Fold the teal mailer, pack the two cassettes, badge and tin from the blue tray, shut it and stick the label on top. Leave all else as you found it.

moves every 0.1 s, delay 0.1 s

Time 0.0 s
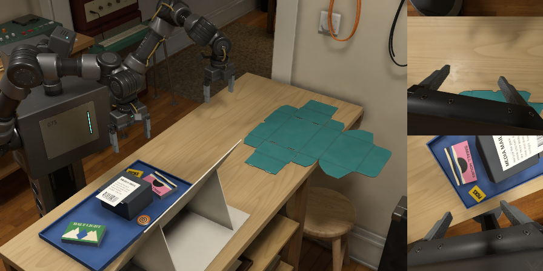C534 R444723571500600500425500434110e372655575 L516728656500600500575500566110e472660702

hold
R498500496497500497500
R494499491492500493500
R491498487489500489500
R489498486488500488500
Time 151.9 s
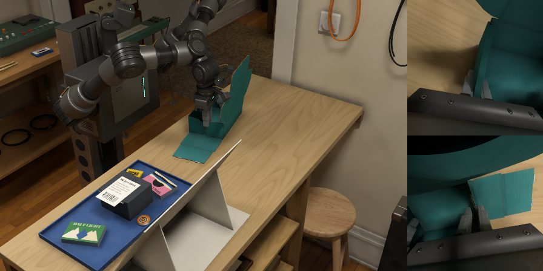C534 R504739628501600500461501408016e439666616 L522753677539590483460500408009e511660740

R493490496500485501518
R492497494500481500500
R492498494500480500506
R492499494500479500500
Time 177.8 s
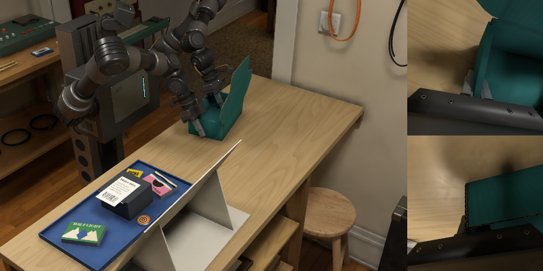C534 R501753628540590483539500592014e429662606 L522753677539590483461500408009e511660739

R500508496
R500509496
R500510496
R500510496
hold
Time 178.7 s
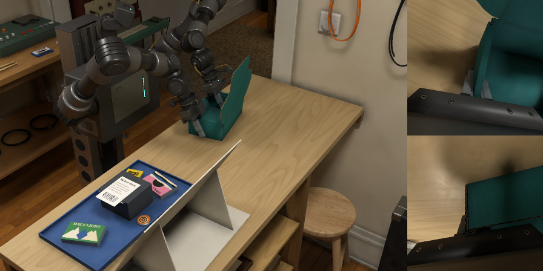C534 R501753628539591483539500592015e430662606 L522753677539590483461500408018e511660739

R503496501500500498503 L502496499500500499503
R502495501 L502495499
R501495501 L501495499
R499496500 L500496500
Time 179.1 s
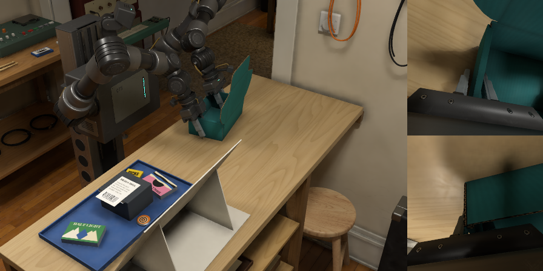C534 R502752628540590483539500592025e429662606 L522752677540590484461500408025e510659740

hold
R500500500
hold
hold
hold
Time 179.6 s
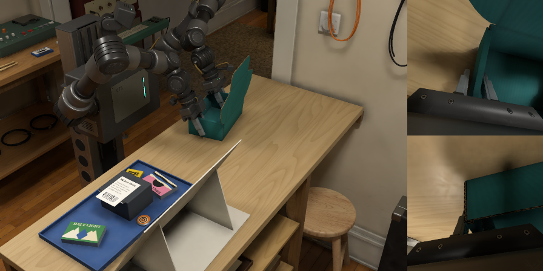C534 R502751628540590483539499592025e429661606 L522751677540590483461500408025e510659740

L499500500
R499500501 L498500500
hold
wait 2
L500504501
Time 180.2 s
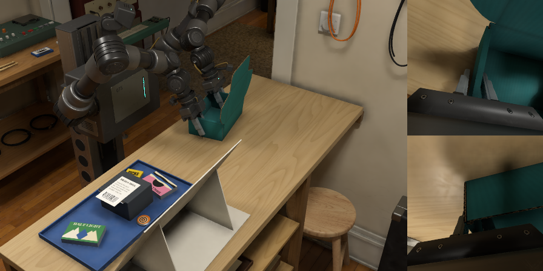C534 R502751628540590483539500592025e428661606 L522751677540590483461500408025e510659740

L500508501
L500510501
L500508500
L499509500
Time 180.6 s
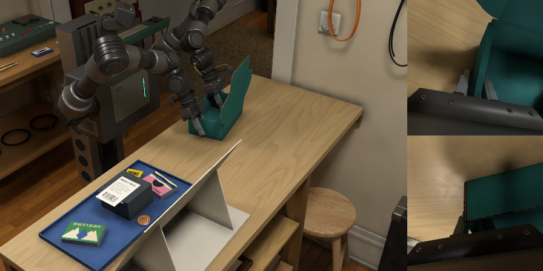C534 R501751628541590483539499592025e428661606 L522753677540590483461500408025e511660739

L500510500
hold
hold
hold
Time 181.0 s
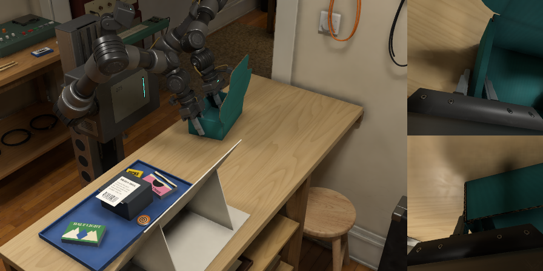C534 R501751628541590483539499592025e429661606 L521754677538591484461500408025e511661739

L502505500
L502502500499500497500
L503499500
L502497500
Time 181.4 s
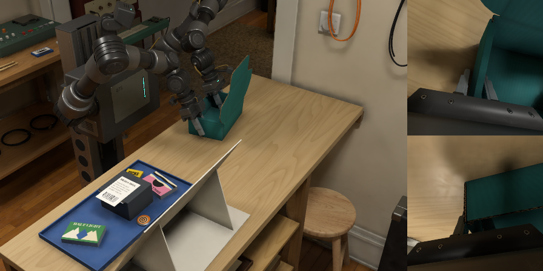C534 R502751628540590483539499592025e429661606 L521753677539591483461500408025e511660740

L501494500
L500493500
L500494500
hold
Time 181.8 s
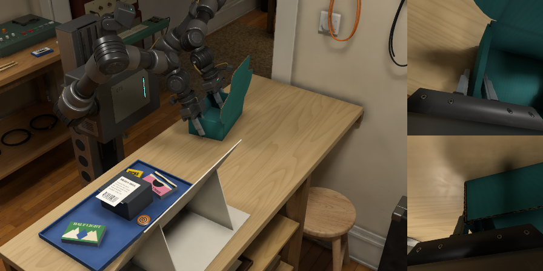C534 R502751628540590483539499592025e428661606 L522751677540590483461500408025e510659741

hold
hold
R500499500 L500499500e497497499
R500495500e500494502 L500496500e497493499
R500490500e500489502 L500490500e499489499
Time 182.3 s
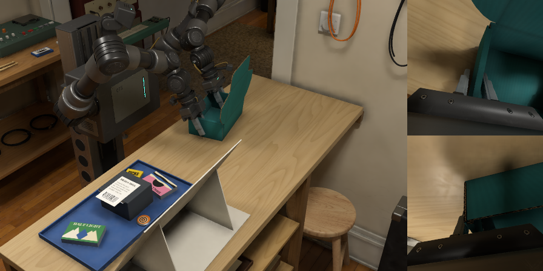C534 R502750628540590483539500592025e428660606 L522750677540590483461500408025e509658741

R500484500e500484501 L500484500e500484500
R500480500e500480500 L500480500e500480500
R500475500e499477500 L500475500e499477501
R499472500e498476500 L500472500e499476502
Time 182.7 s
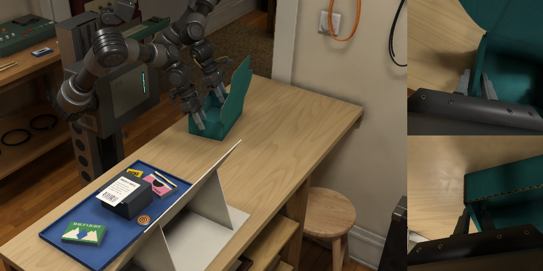C534 R502742628540590483539500592025e428653607 L522742677540590483461500408025e509650741

R499473500e498476500 L500473500e499476502
R500476500e500477501 L499476500e500477500
R500478500e501478501 L500478500e500477499
R500479500e501478500 L500478500e500478499
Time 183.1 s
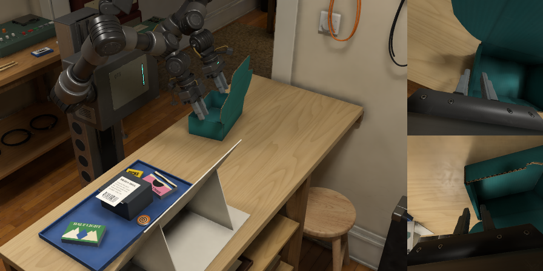C534 R502732628540590483539500592025e427643607 L522732677540590483461500408025e509641742

R500478500e500478500 L500477500e500477500
R499478500e501478500 L499479500e500478499
R499477500e500478500 L500478500e500478499
R500479500e501478500 L500479500e501478499
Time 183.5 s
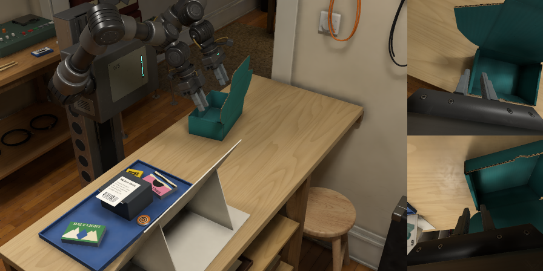C534 R501723628540590483539500592025e427634607 L522723677540590483461500408025e509631741

R500477500e500477501 L500476500e500477501
R500478500e501478501 L500478500e500477500
R500478500e501478500 L500478500e500478500
R500479500e501479500 L499479500e501479499
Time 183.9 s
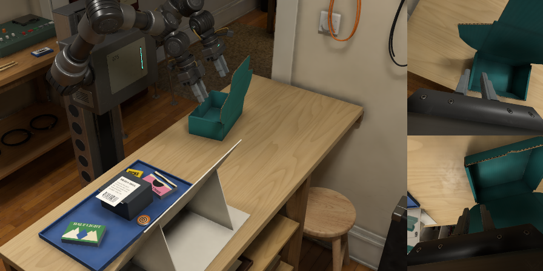C534 R502714628540590483539500592025e428625607 L522714677540590483461500408025e509622741

R500477500e500478500 L500477500e500478500
R500477500e500478500 L500477500e500478500
R500478500e501478500 L500478500e500478500
R500478500e501478501 L500478500e500478499
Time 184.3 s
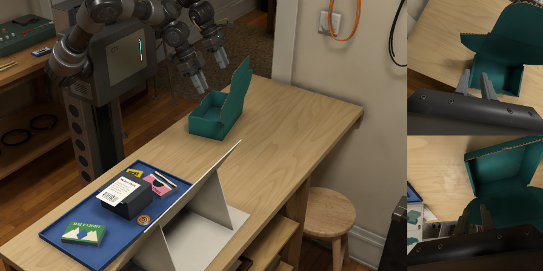C534 R502704628540590483539500592025e428616607 L522704677540590483461500408025e509613742

R499479500e501478501 L500479500e500478499
R499481500e502479500 L500481500e501478498
R500485500e503482500 L499485500e502481497
R500491500 L500491500
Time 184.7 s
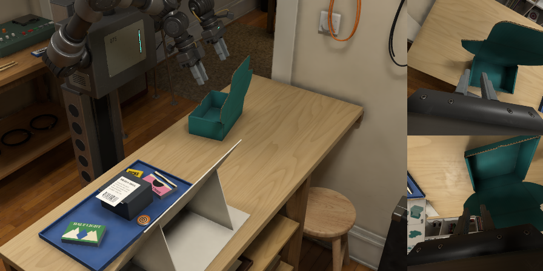C534 R501697628540590483539500592025e428607607 L522697677540590483461500408025e509605741

hold
hold
hold
hold
hold
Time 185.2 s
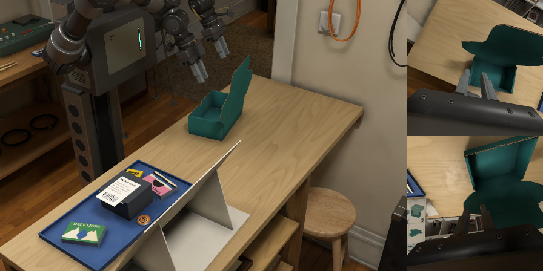C534 R502696628540590483539500592025e428606607 L522696677540590483461500408025e509604741

R494505487501502502506 L505500501501508501500
R488511473502504504511 L510501501501515501504
R485515466503505505500 L513502501501518502500
R484516466503505505514 L513501501500519502500
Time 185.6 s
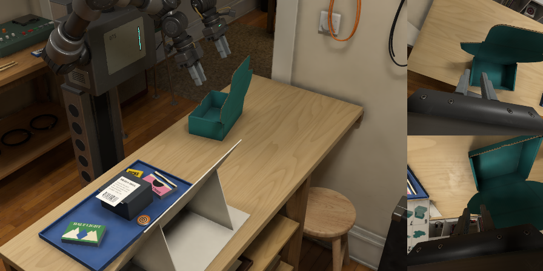C534 R498699622537591484542499591034e426609600 L524696677537590479449500414025e514608747

R483516467503505505500 L511501501500519502497
R482515467503506505505e491507475 L511501502500519501500e512513522
R482515466503506506500 L512501502501518501500
R483516466503505505506 L512500501501518502500
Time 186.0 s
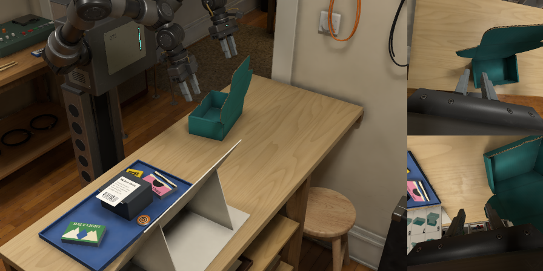C534 R491705609529594486549498587046e422612589 L529697678528591471428499430026e520613756

R484517466503505505500 L512501501501519502500
R484517466503505505505 L512501502501519502500
R484515467503505505500e489518473 L512501503500519502505
R484515467503505505505e489524470 L511501503500518502500
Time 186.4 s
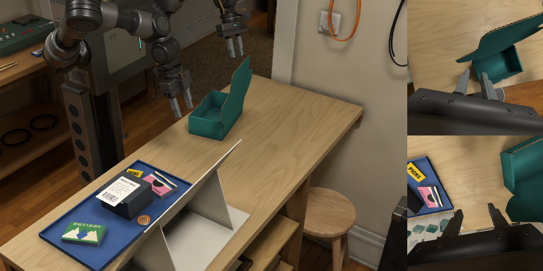C534 R484712595522597488555497583057e417619578 L534697678517593466413498451026e524620763

R484516467503505505500 L511501502501518502500
R484517467503505505506e490522477 L511502502501519501500
R485516466503505505500e490522478 L512502503501519501500
R485515466503505505505e490525477 L512502504500519502500e509514503
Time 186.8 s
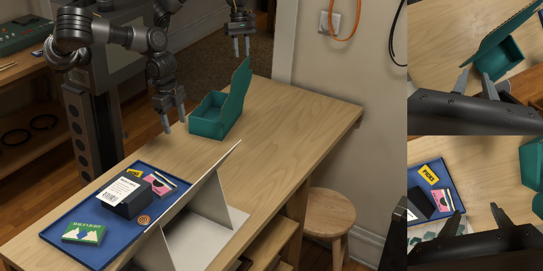C534 R477719582515599492561497579068e412628568 L539698679505593464403496476031e526624766

R485515467502505505500 L511501503500518502500
R485516467503506505505 L510502503501518502503
R485515467503506505500 L510501503501518501500
R485515467503505505506 L510500503501519502500e505505491
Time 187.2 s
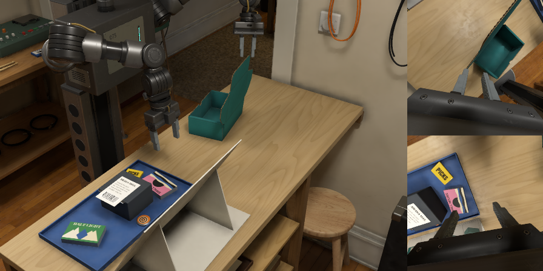C534 R470725569507600496567498574078e407635561 L544699680494594465400494501031e529627765

R484515467502505505500e494519488 L511500503501519502496
R485515469502505505500 L512501504501519502496e505504487
R490510480 L512501504501518501500
L511501503500517501500
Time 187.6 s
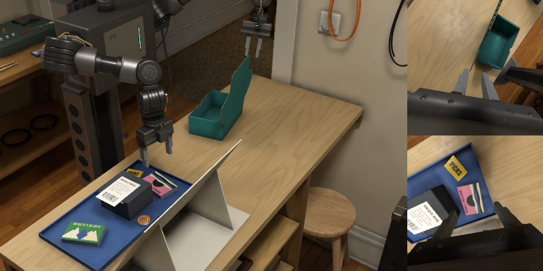C534 R464731556500600500572500569084e405642558 L548699681482594470404491528029e531628760

R499499500500500500500 L507500502500511501500e503501488
hold
L500500501
hold
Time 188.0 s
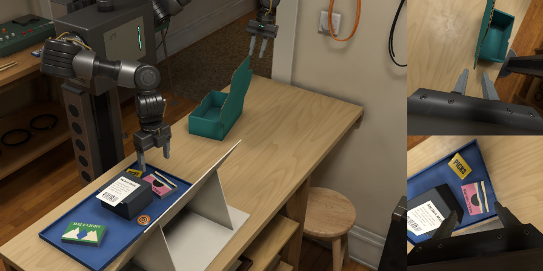C534 R463731555500600500572500569084e405642558 L551699682477593472409490540030e531629756

hold
R500500500
hold
L500500500
hold
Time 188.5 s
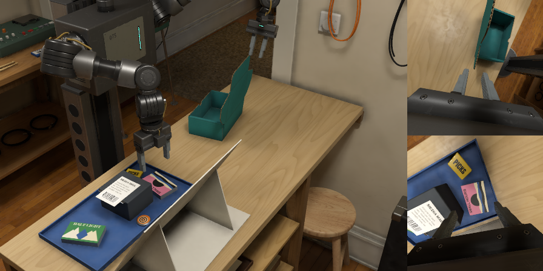C534 R463731555500600500572500569084e405642558 L551699682478593472409490540030e531629757

hold
R500506500500500500497
R501513500500500500506
R500520500
R500522500
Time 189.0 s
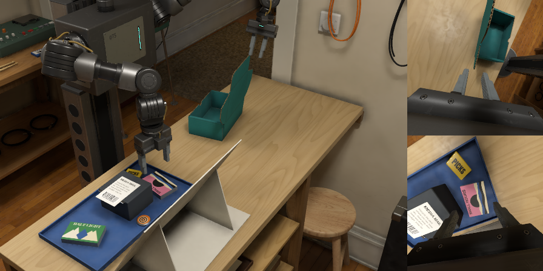C534 R464736555500600500572500569080e406644557 L551699682478593472409490540030e531629756

R499525499
R500525500e504521494
R500524500e503524493
R500522500
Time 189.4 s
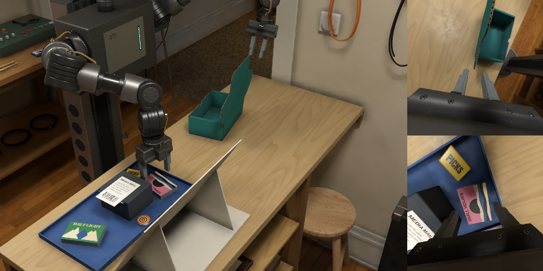C534 R464746555500600500572500569080e407652554 L551699682478593472409490540030e531628757

R500519500
R500515500
R501512500
R501509500
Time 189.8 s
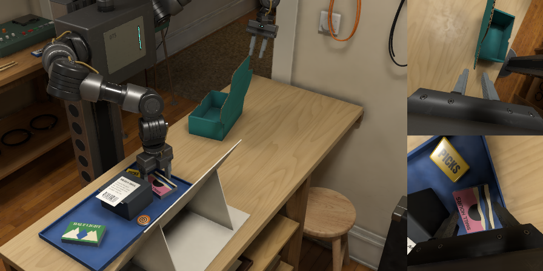C534 R464753555500600500572500569080e408657554 L551699682478593472409490540030e531628757

R500506500
hold
hold
hold
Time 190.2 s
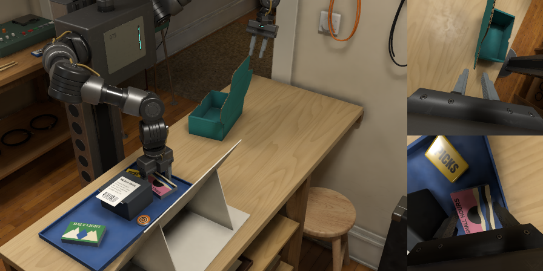C534 R464754555500600500572500569080e408658553 L551699682478593472409490540030e531628757

R500499500500500500497
hold
hold
R500500500500500500497
hold
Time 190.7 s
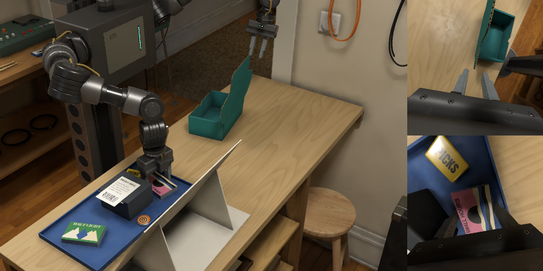C534 R464754555500600500572500569074e408658553 L551699682478593472409490540030e531628757

R500500501500500500497
hold
R500500500500500500497
hold
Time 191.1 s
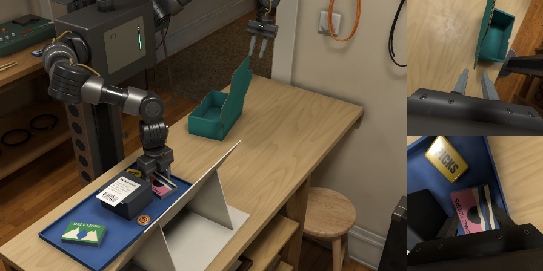C534 R464754555500600500572500569070e408658553 L551699682478593472409490540030e531628757

R500500500500500500497
hold
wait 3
R500488500
R500475500
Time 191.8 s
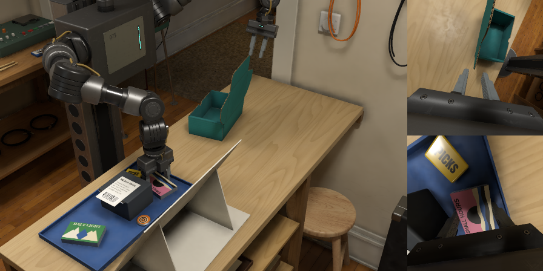C534 R464754555500600500572500569070e408657554 L551699682478593472409490540030e531629757

R500462501
R500456502
R503454506500503500500
R506456511500507501500
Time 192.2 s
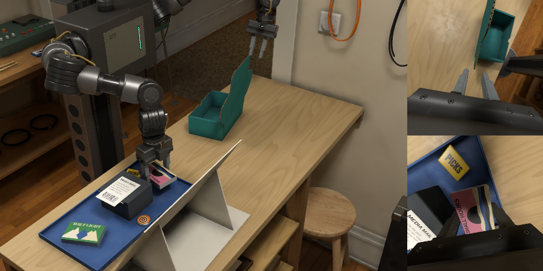C534 R464739556500600500573500569070e406648555 L551699682478593472409490540030e531628757

R510468521500512501500
R514479529500515500500e515481515
R515491533500517500500e518483516
R515496534500518500500
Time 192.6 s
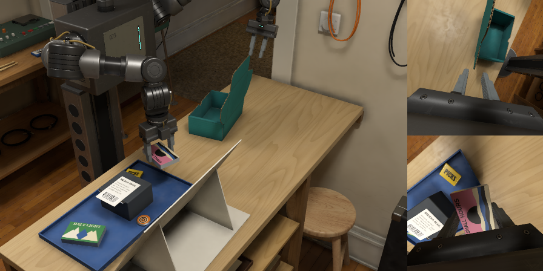C534 R469727564500600500583500555070e411641560 L551699682478593472409490540030e531629756

R514499533500518500500
R514500533500518500500
R515499533500518500500e521497514
R515499534501518500500e521491518
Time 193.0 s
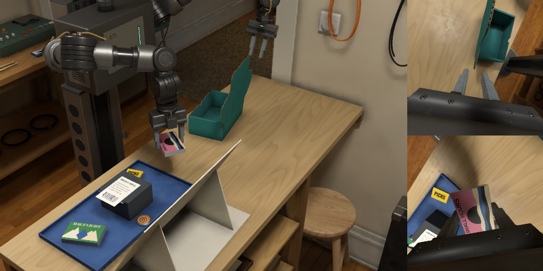C534 R475727578500600499595500532070e419640565 L551699682478593472409490540030e531629756

R516499534501517500500
R516500534500518500500
R517500536500518500500
R517499537500518500500e524500521
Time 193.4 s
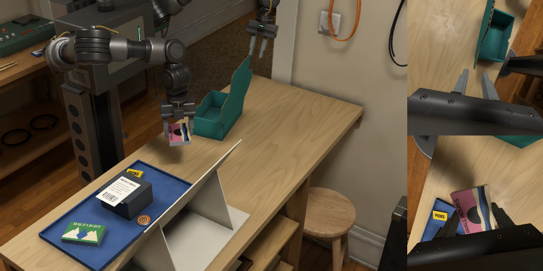C534 R482727591500600500600500507070e429639572 L551699682478593472409490540030e531629756

R517499541500517500500
R518500545500516500500
R518501545500514500500e526501527
R518501545501512499500e525494533
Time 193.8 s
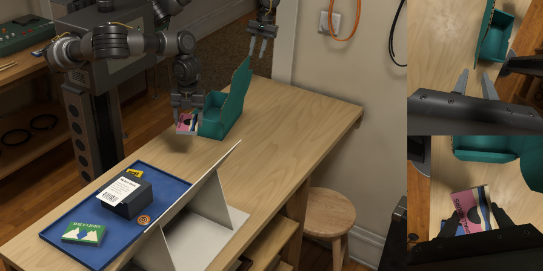C534 R490727608499600500599500484070e440639582 L551699682478593472409490540030e531629756

R519500543500510499500
R519499542500508500500
R519500544500507500500e523503536
R519500543501505500500
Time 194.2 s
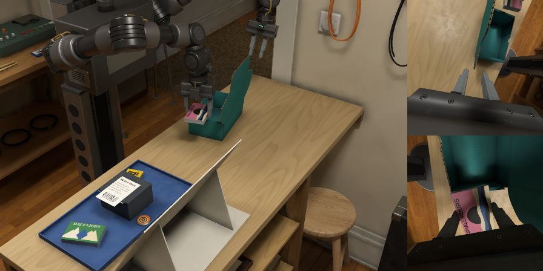C534 R499727625499600500596500470070e450638596 L551699682478593472409490540030e531629756

R519499544500504499500
R518499544500505499500
R517499542500505500500
R516501538500504500500
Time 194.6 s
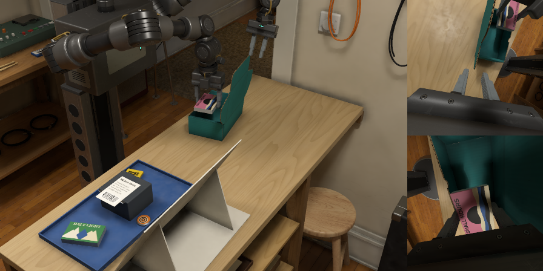C534 R507727643500600500593500463070e459640611 L551699682478593472409490540030e531629756

R513508528500503500500
R508515517
R504519506e506511507
R502517501
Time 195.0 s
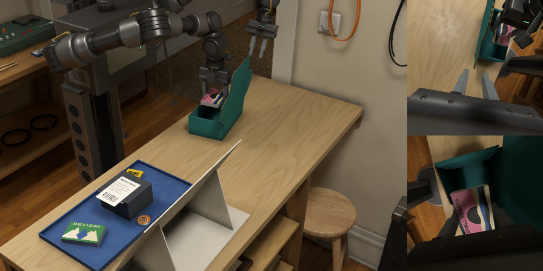C534 R512731653499600499592501460070e463645620 L551699682478593472409490540030e531629756

R500510500
hold
R500500500
hold
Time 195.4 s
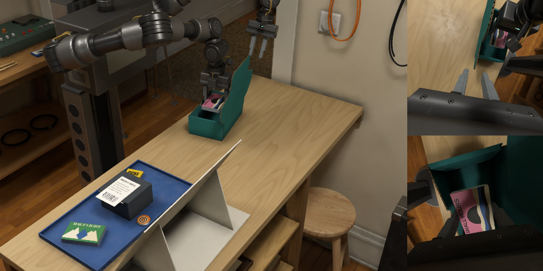C534 R513735653500600500592500460070e464646620 L551699682478593472409490540030e531629756

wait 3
R499499500
hold
hold
R500499499
hold
hold
R499506500
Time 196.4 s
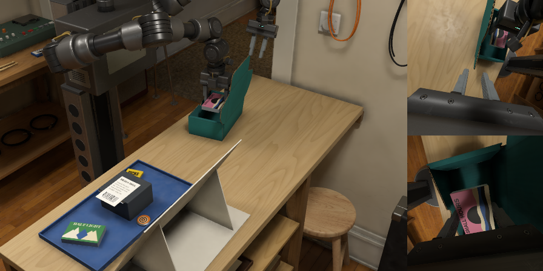C534 R513734653500600500592500460070e464646619 L551699682478593472409490540030e531629756

R499512500
R499517499
R499519499
R499521499
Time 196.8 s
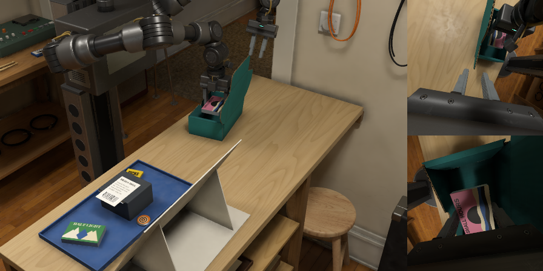C534 R512739652500600500592500460070e465650618 L551699682478593472409490540030e531629756

R500522500
R500520500
R500518500
R500516500
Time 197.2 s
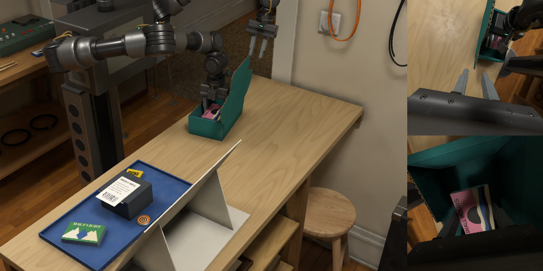C534 R512748652499600500592500460070e466656618 L551699682478593472409490540030e531629756

R499514501
R499511500
R500508500
R500504500
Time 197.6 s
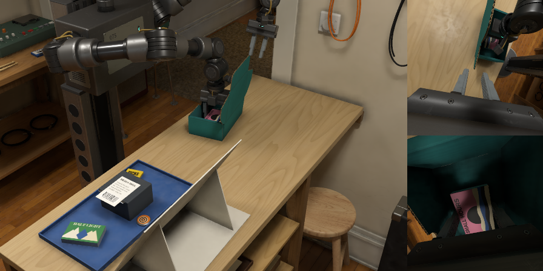C534 R512754652500600500592500460070e467660618 L551699682478593472409490540030e531629756

hold
hold
R500500500500501500510
hold
R500500500500500500500
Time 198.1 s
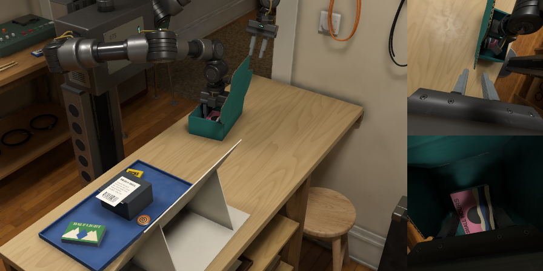C534 R512754652500600500591500460072e467660618 L551699682478593472409490540030e531629756

hold
hold
hold
R499486500e497487500
R499470501
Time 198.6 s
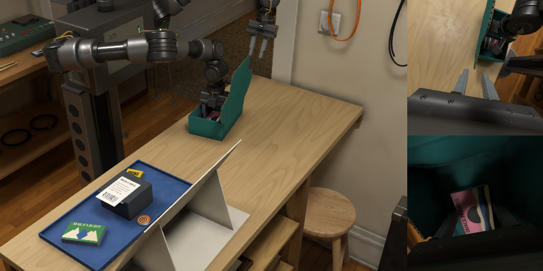C534 R512754653499600500592500460080e467659618 L551699682478593472409490540030e531629756

R499456500
R497452499
R496449494500499500500
R493453486500498500500
